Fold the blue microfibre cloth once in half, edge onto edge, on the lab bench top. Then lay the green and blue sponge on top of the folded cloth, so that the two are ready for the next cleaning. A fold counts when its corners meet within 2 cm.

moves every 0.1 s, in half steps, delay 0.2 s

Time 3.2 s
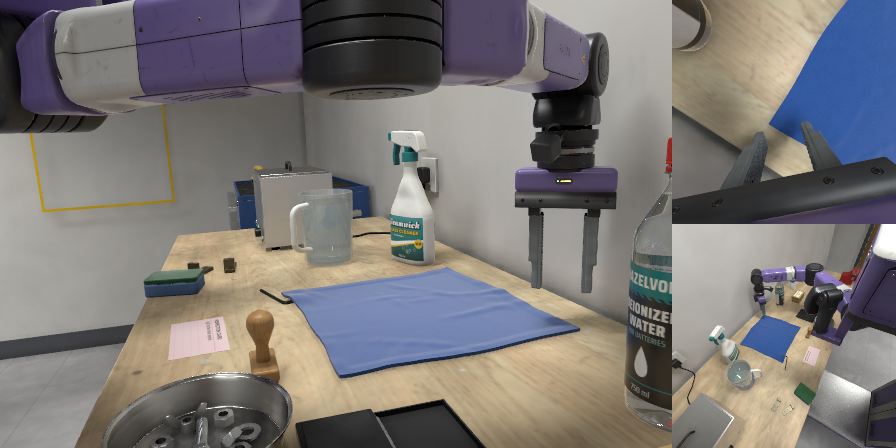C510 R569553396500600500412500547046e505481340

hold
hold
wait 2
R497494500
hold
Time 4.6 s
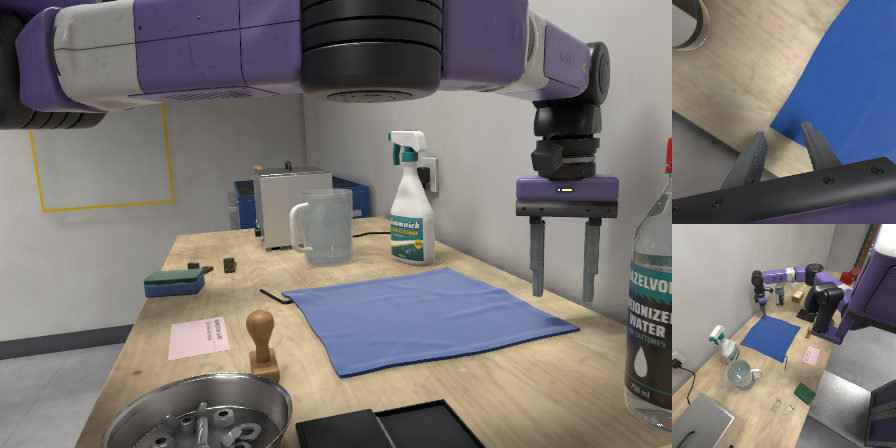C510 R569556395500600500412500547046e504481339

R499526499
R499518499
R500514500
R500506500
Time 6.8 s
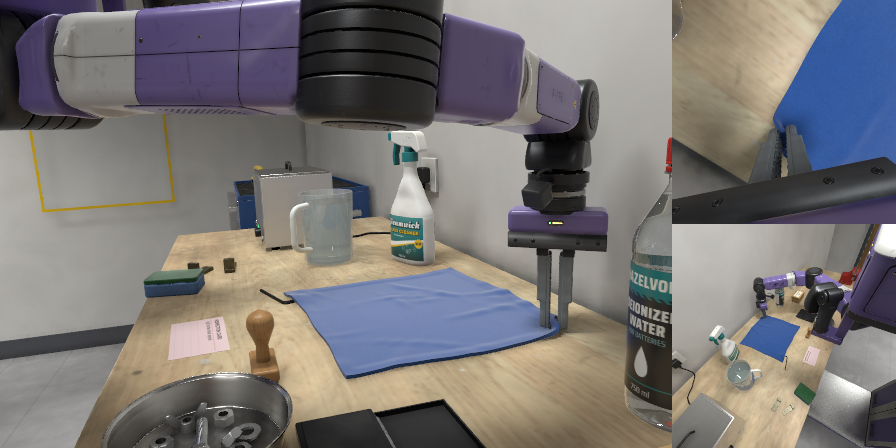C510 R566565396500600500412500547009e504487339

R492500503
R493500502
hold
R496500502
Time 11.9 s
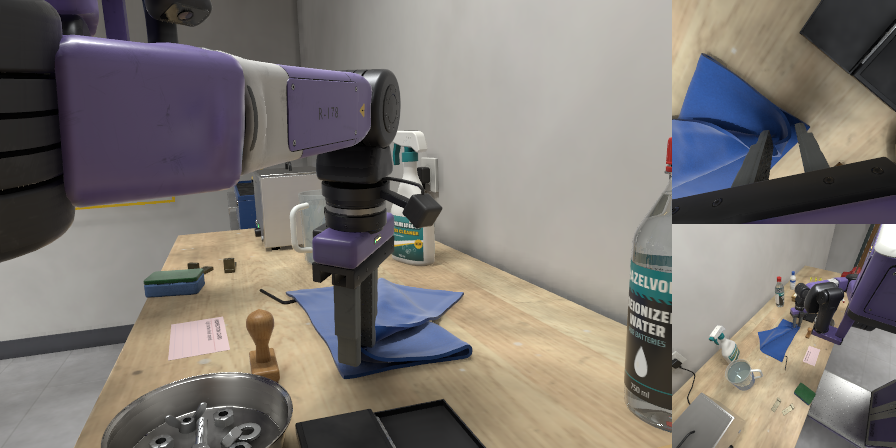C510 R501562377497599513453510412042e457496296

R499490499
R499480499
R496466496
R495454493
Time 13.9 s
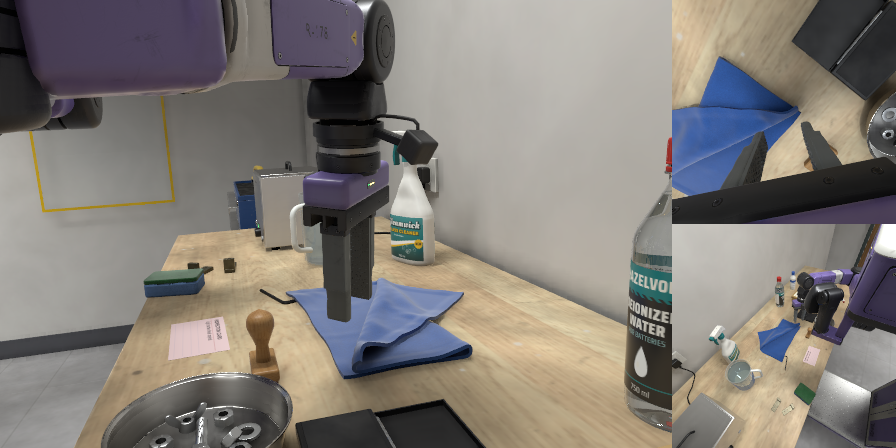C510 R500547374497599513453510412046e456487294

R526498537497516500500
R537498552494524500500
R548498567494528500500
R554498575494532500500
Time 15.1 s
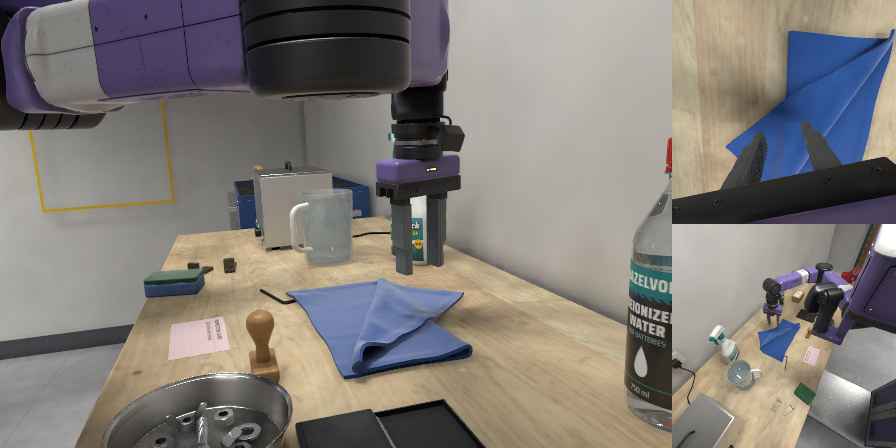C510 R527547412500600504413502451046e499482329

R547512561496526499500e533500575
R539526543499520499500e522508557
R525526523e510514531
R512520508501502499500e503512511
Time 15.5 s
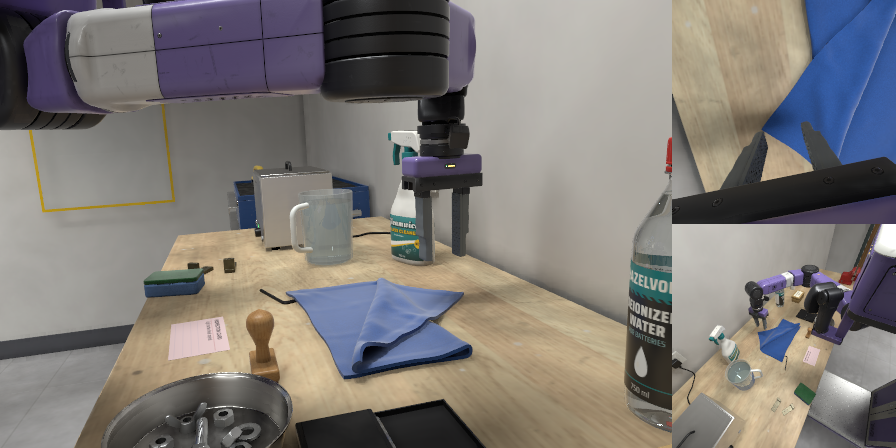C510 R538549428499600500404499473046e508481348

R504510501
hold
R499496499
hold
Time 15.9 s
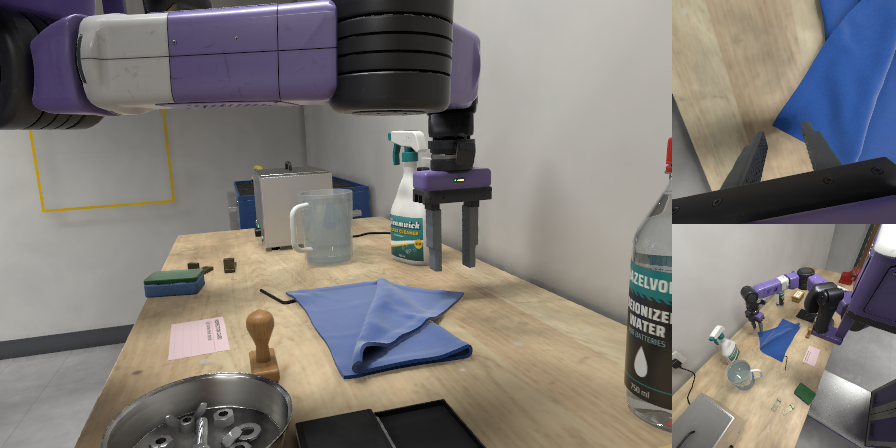C510 R542554431500600500403500478046e510484353

hold
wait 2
R500496497
hold
R499498499
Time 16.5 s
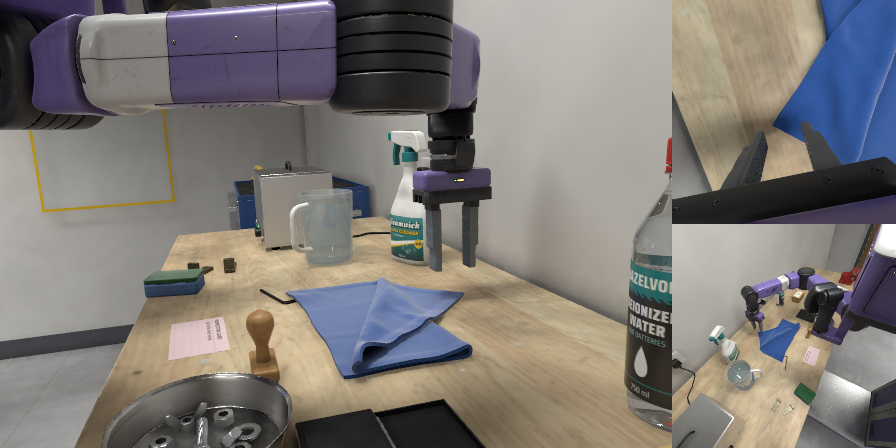C510 R542554431500600500403500477046e510484352

hold
hold
R497504500
R497514500
R497528500
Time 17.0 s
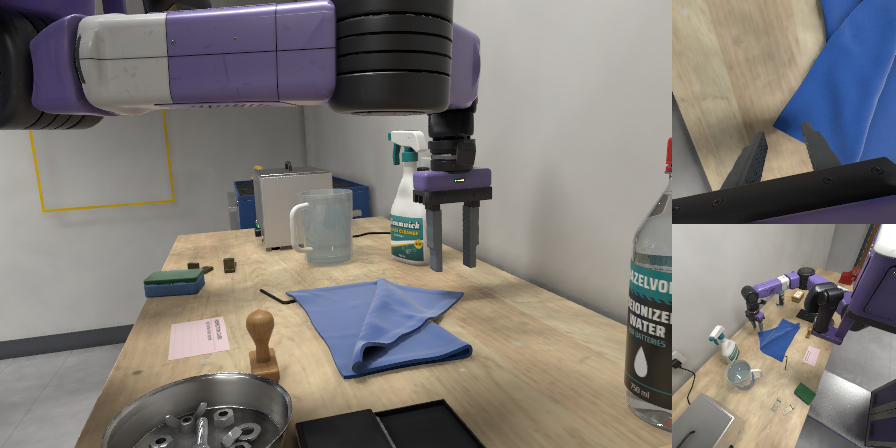C510 R542554431500600500403500477046e509484352

R497538500500498500500
R497536500
R499526501
R499520501
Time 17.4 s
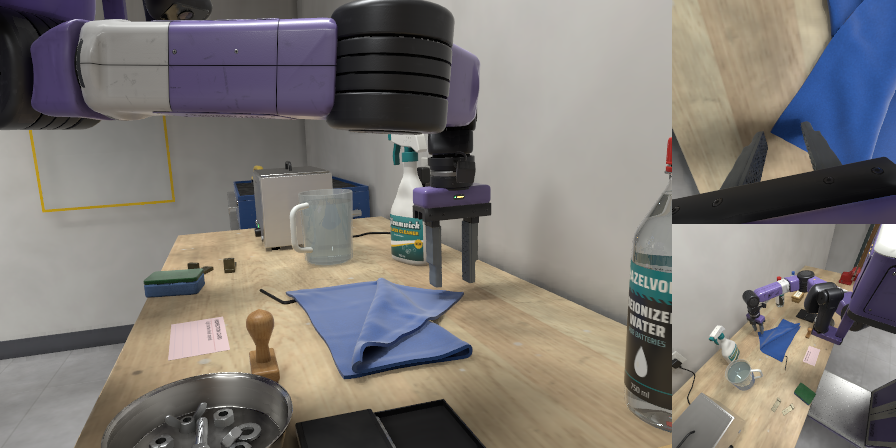C510 R542561431500600500403500477046e509488352

R499514499
R499506499
hold
hold
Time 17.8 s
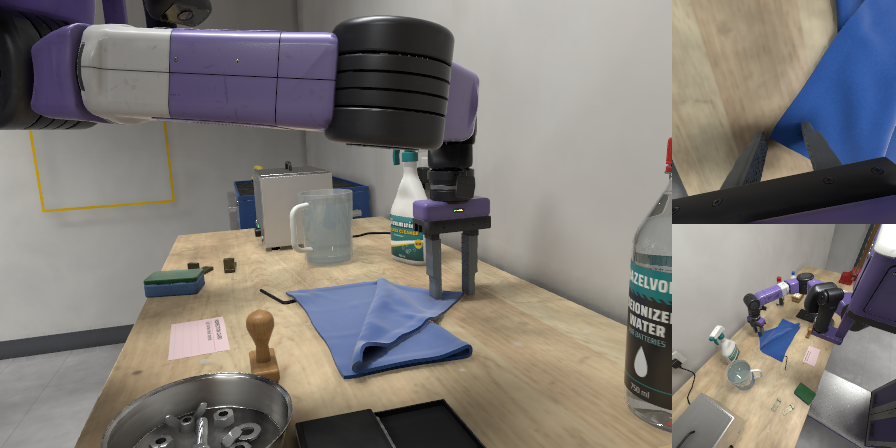C510 R542565431500600500403500477046e509491353

R496502499500500500491e501492501
R494502498500500500482e500494497
R490502496
R490502496499500499490
R490502496
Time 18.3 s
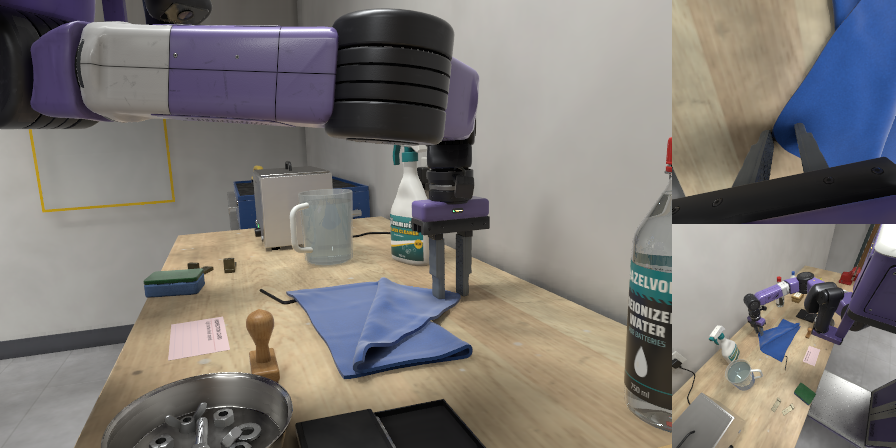C510 R541565431499600500403499477028e509490353

R489502498500500500490
R487502496
R489502498501500499495
R489502498500500500495
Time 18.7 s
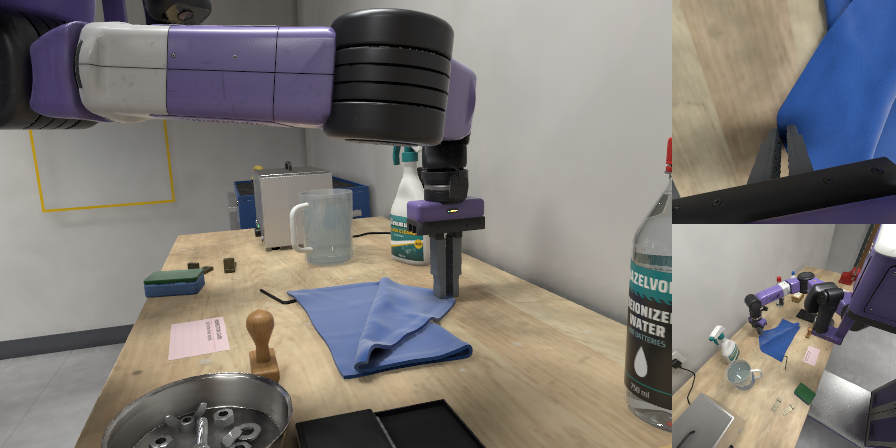C510 R539565430500600500403500477011e509490351

R491502498
R491502498
R491502498500500500500
hold
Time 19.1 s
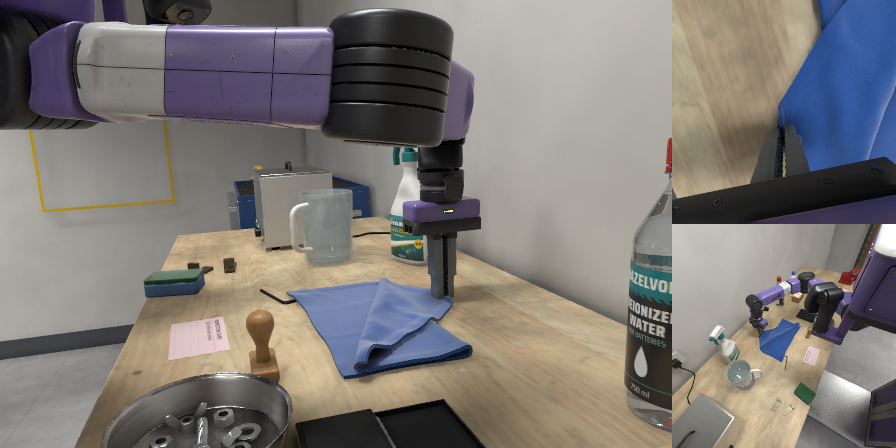C510 R538565430500600500403500477006e508490351

hold
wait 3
R493492499500502500500
R490478499
R485454502501506499500
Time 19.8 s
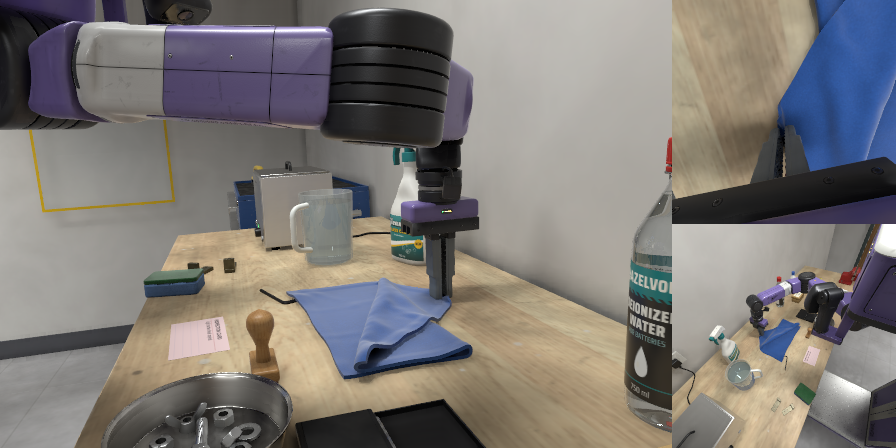C510 R537565430500600500403500477006e508490350

R476434506500510497500
R459426509500518497500e501458496
R441426515501524496500
R430434515502528494500
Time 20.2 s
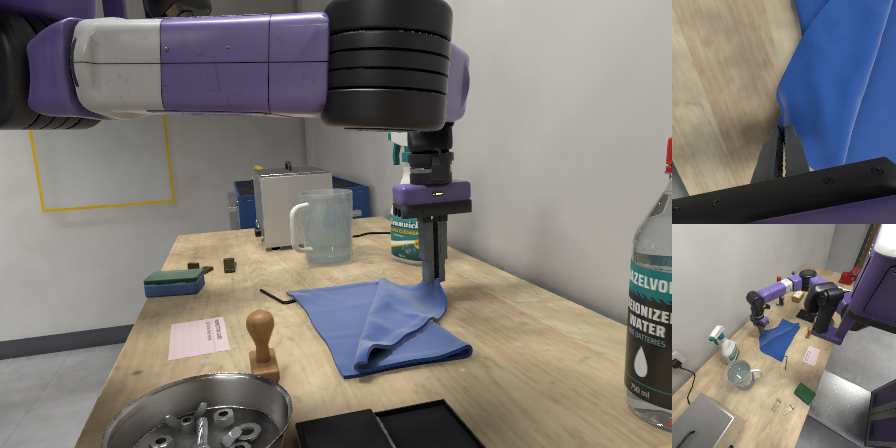C510 R534556431502600500402502481006e508486349

R423444517502532494490
R419456519504534496500e502466507
R416470519504534496500e505474515
R413492519504534496500e508494524
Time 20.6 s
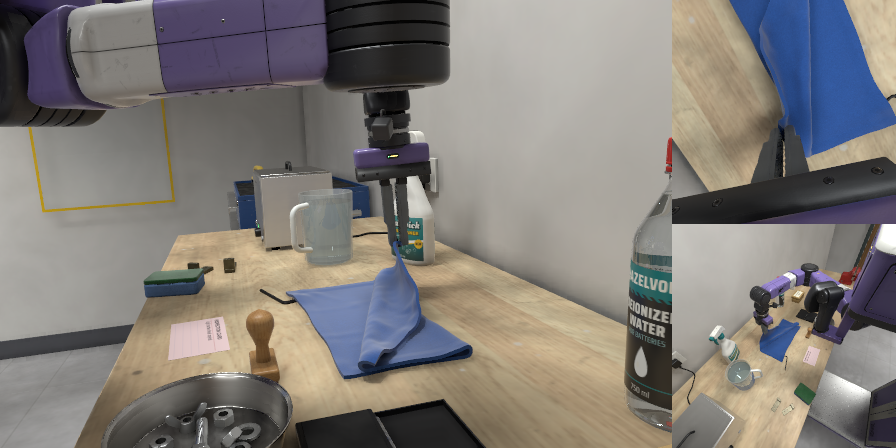C510 R519542434507600501400506502006e508478348

R415512520505534494500e510502533
R418536520505532497500e512518535
R425546519505530497500
R433552515504524498500
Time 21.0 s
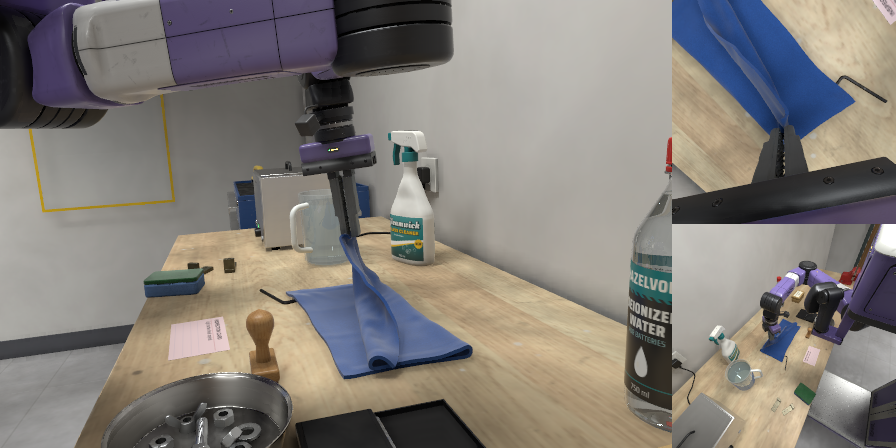C510 R501541438512599502405511528005e510475353

R447550512503518500500
R464538508501512501500
R478522504501506501500
hold
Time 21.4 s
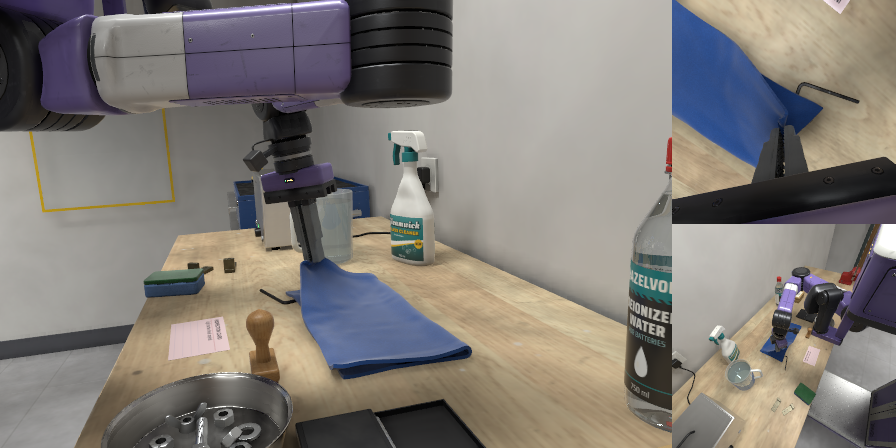C510 R485553442514599502412511546005e512484363

R497500500500502500500
hold
hold
R493504502
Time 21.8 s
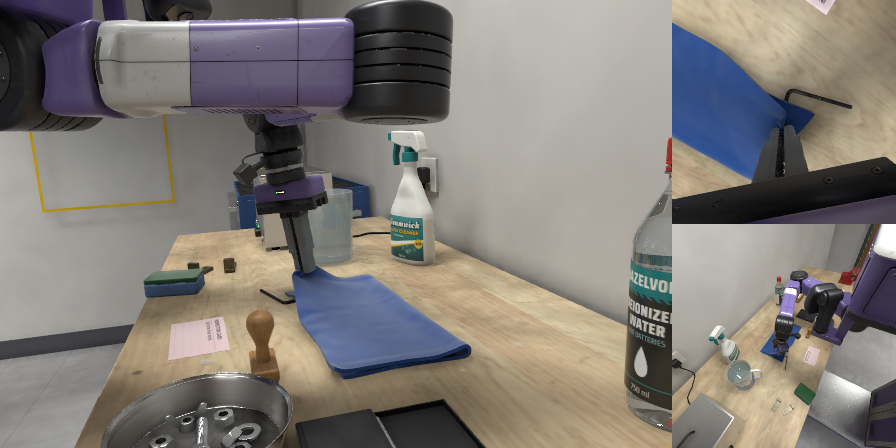C510 R483555442514599503413511548005e512485364

R487510502
R482518502
R479524503
R485524502
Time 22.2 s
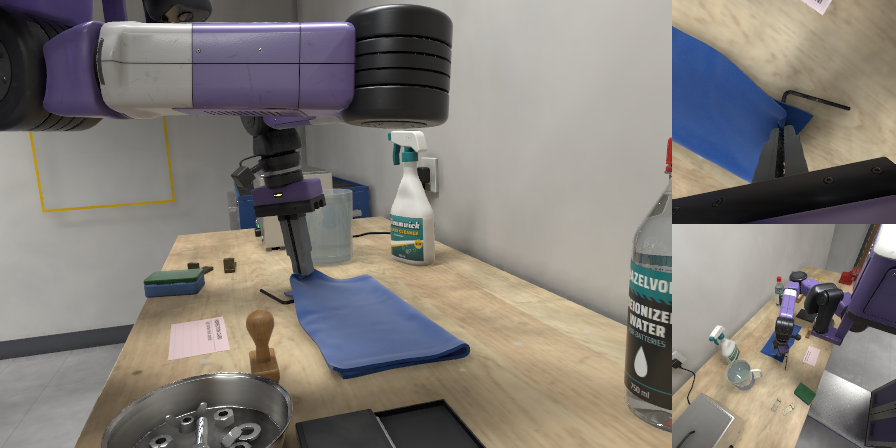C510 R482556442514599502413511548005e513486365

R494516500500500500540
R499508499501500501540
R500500500501500501535
R500498500500500500500
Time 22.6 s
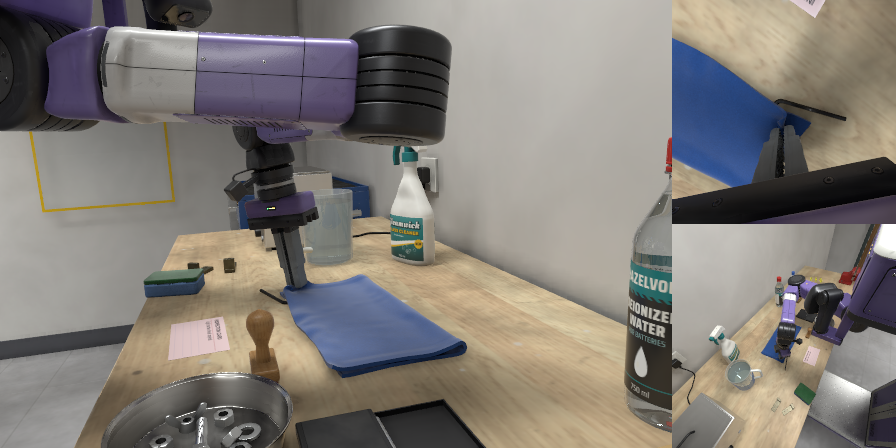C510 R479562443514599502413511548021e512491367

R499496501
R497490500
R497482500
R495468503499500501500
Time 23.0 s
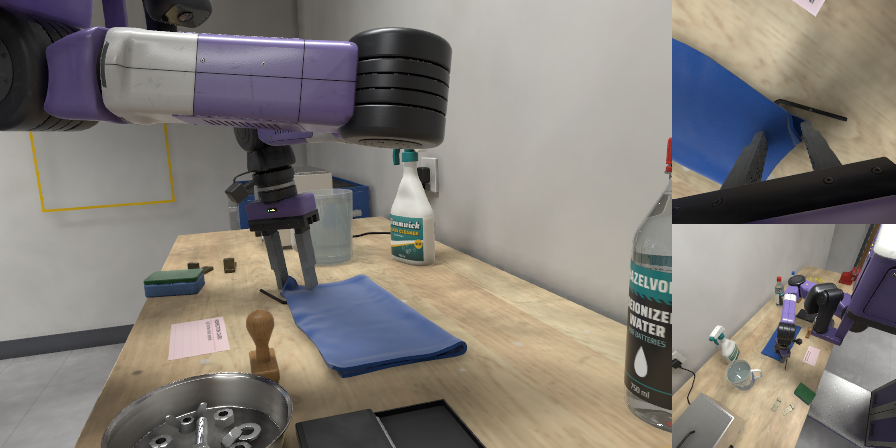C510 R479562443513599503413510548046e513491367

R492454503497500503500e504468514
R492448503e504460514
R492450503499500501500
R492462503497500503500
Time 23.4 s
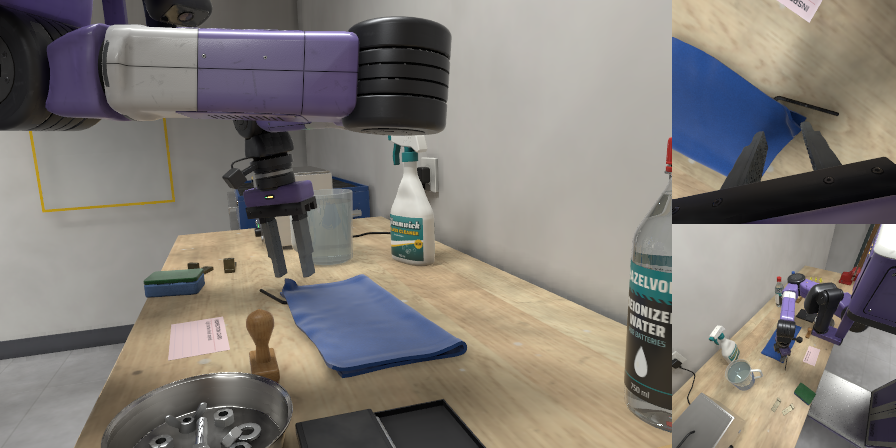C510 R478554444512599502413510548046e513484370

R496476502
R497488500
hold
hold
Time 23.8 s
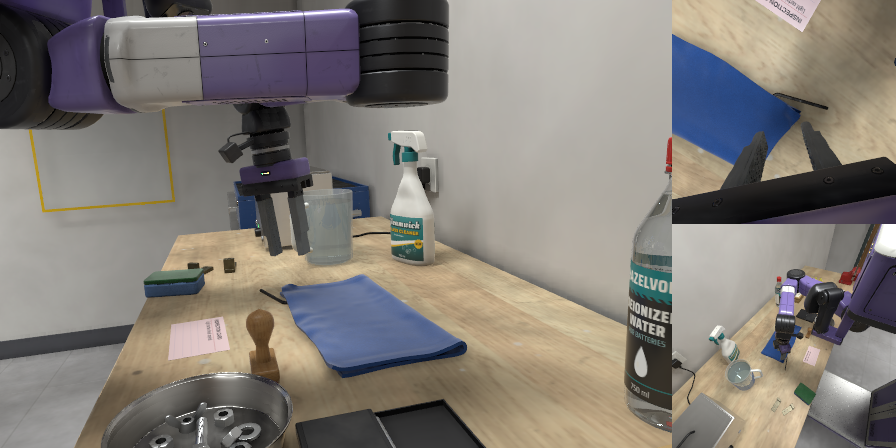C510 R477547444511599501413509548046e514481371

hold
R495498503500504500510
R487498512500508500540
R474496523501516501500
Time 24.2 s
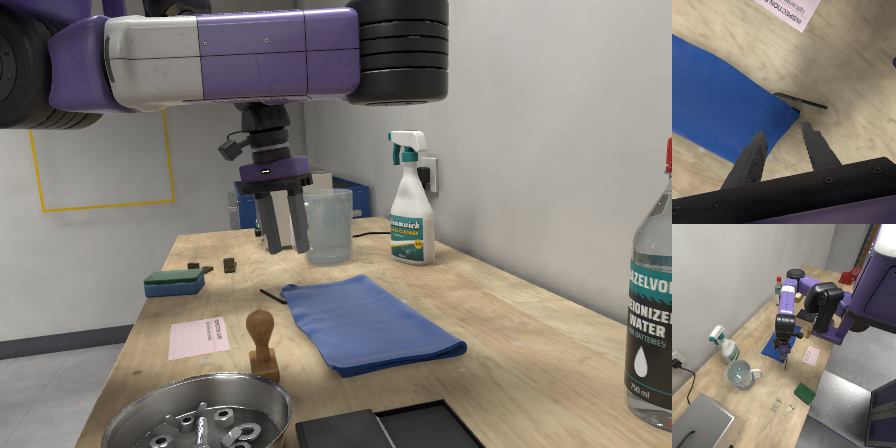C510 R476547445511599500413509549046e514481372

R462494533500524503500
R454494539500530503500
R449494543503534503500
R446494540503536503500
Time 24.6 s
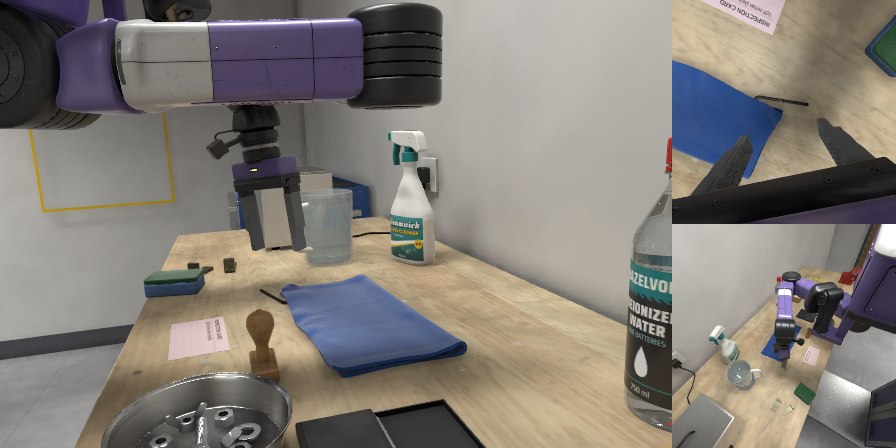C510 R469546451509600499423508563086e514481385

R444494536502534504500
R441494530503534505500e491500561
R439494526503536505500
R437494519503536503500
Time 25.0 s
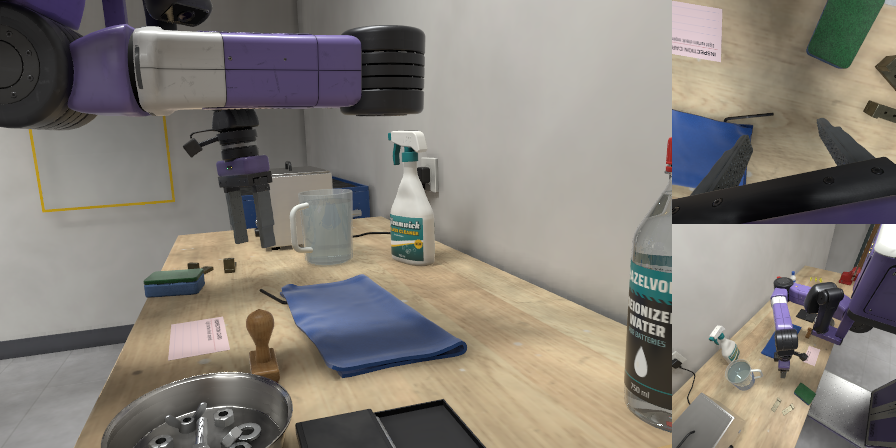C510 R457545460506600498443505582086e512482400

R436494512503534503500
R437494505502534504500
R435494501502536504500
R429494496503536505500
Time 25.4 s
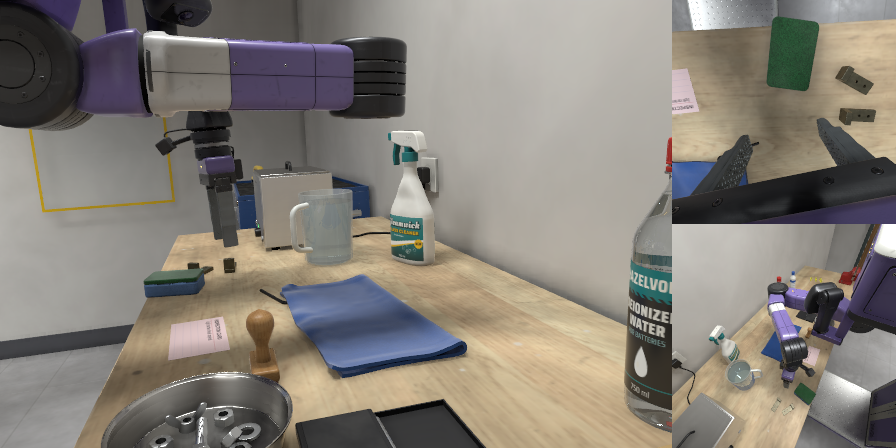C510 R444545463504600499464503593086e510482411

R423496490503534505500e476498554
R427506489502526504500
R437518487501516501500
R460524491500508500500
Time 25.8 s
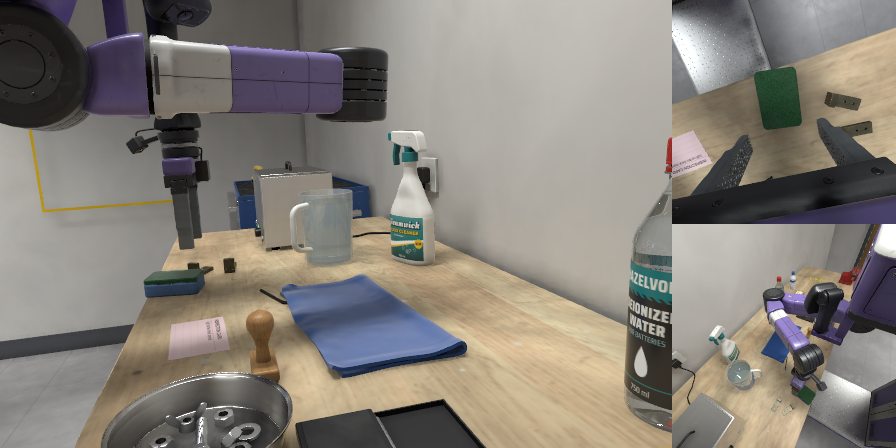C510 R427545461500600500491500600086e503483426

R483522495
R494512498
hold
R499498499501500501500
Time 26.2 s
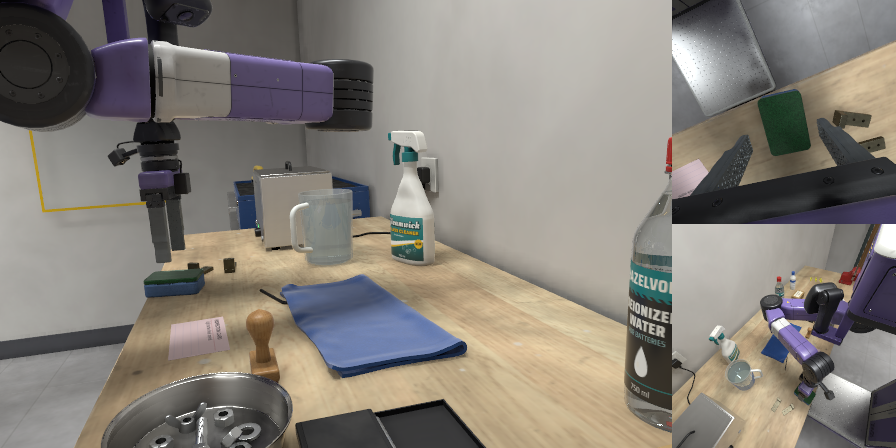C510 R421550460501600499495501600086e501486431

hold
hold
R500504500
R501516501
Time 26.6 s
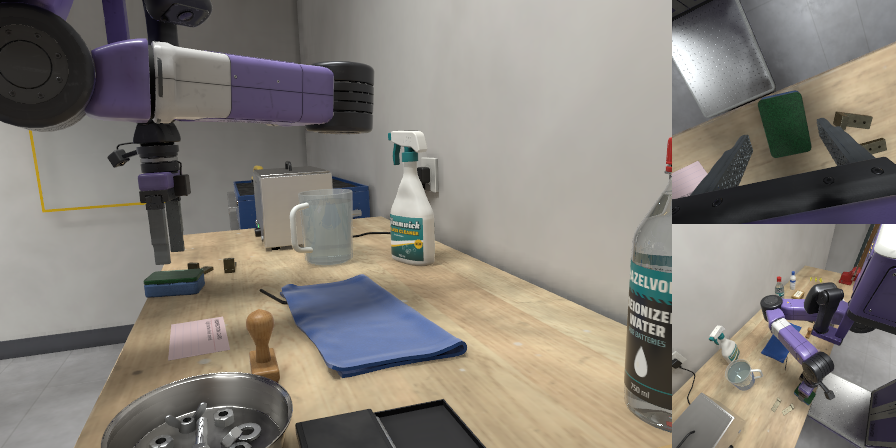C510 R421550460500600500495500600086e501486430

R500532503
R500542503500502500493
R500544500
R500542500500500500493
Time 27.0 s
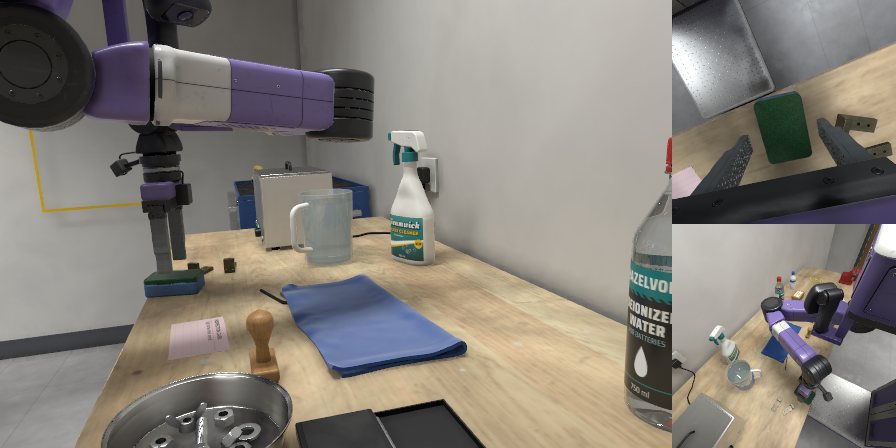C510 R421555461500600500495500600086e501489430

R499532499e501514496
R499520499e499508499
hold
hold
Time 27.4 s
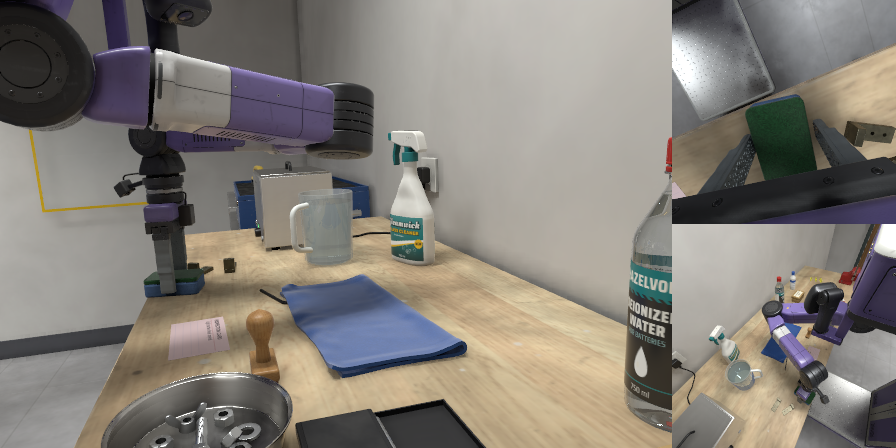C510 R421564461500600500495500600076e500495429

R500498497500500500476
hold
hold
hold
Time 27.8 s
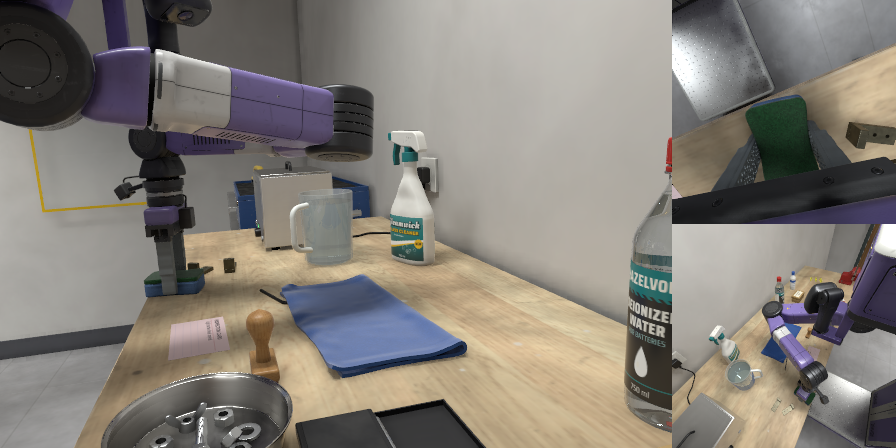C510 R421565461500600500495500600055e500496429

R500496500
R500492500
R499484499
R499468499
R500456500
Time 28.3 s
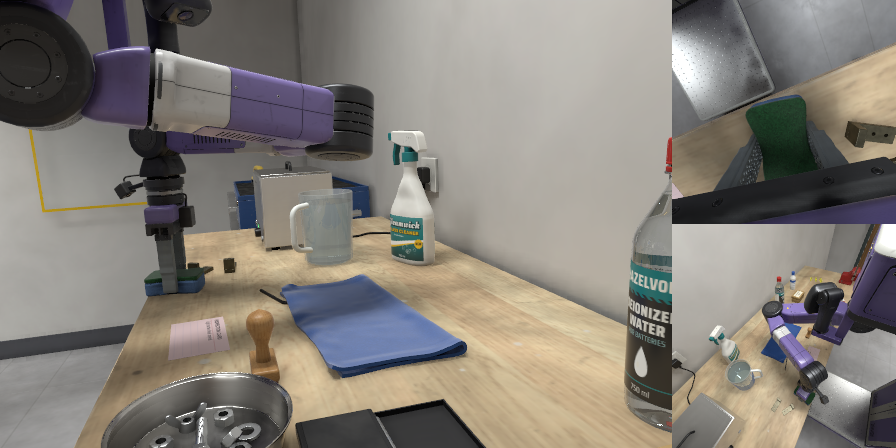C510 R421563461500600499495501600054e500495429

R500452497
R500454497
R499466499
R499478499e499482504
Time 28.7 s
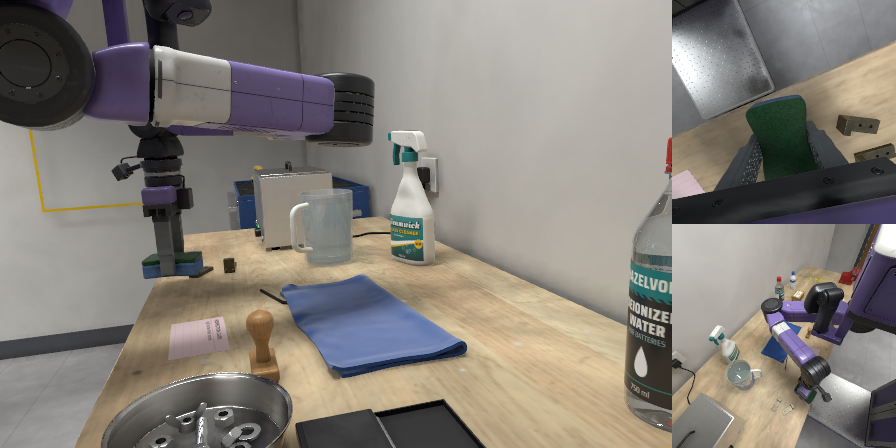C510 R421553461500600500495500600054e501490430

Re501484501
R499496499
hold
hold
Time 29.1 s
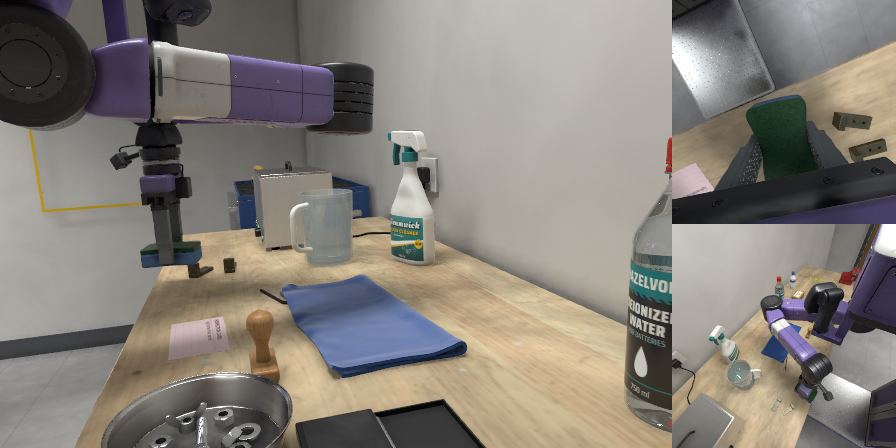C510 R421551461500600500495500600054e501487430

R508494497500504500500
R521490495499510499500
R539486489497516500500
R553482486496524502500
R567484482497530500500
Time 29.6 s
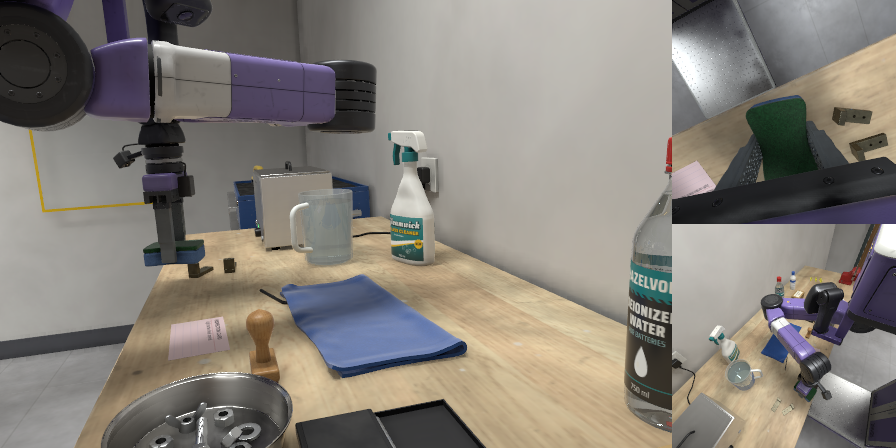C510 R424550461500600499499501600054e502486428

R575488479497534500500
R578492476499536499500
R576496474501536499500
R576498472503534497500
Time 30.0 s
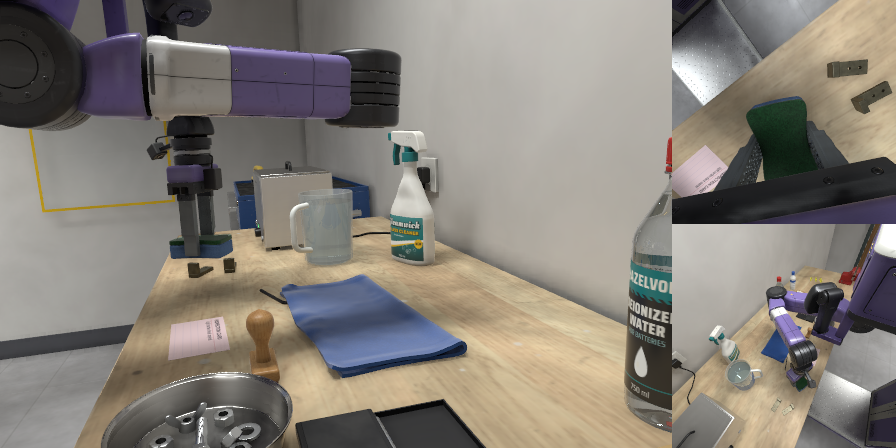C510 R438547457499600497521503598054e509485412

R575498470504534496500
R572496468503536497500e507494407
R570496463501536499500e502496408
R568498459501536499500e496498408
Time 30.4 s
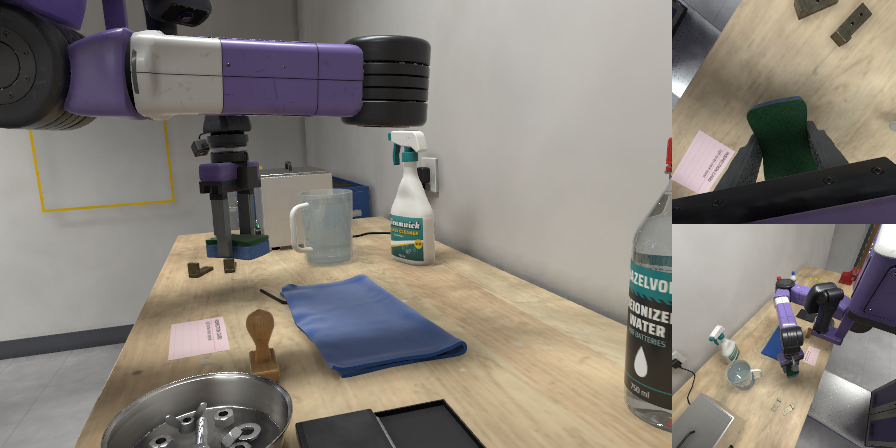C510 R457547450500600499549501587054e514485385

R565498457500536500500e492498410
R564496455500534500500
R564496452500534497500
R561498450499536499500
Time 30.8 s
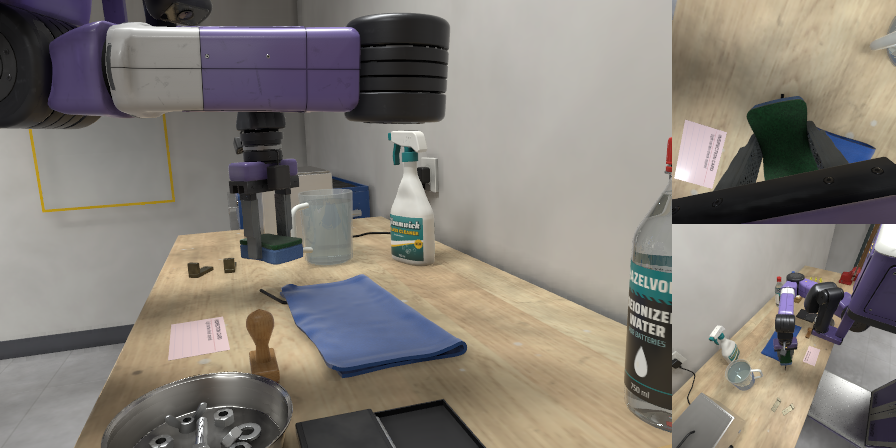C510 R471547443499600500569501572054e513485369

R557498449500534500500e475520426
R546498455500528500500e471580445
R536498463499522499500e471608469
R529498467499520499500e473584479
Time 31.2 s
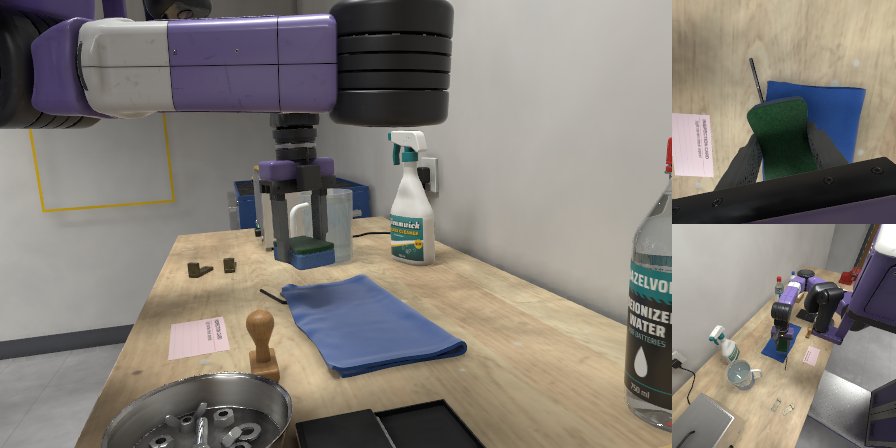C510 R486547431500600500587500549054e507493348

R533498463499518499500e475540467
R548500446499518499500e475478435
R555510439499516499500e473436417
R540534452499510499500e475444432
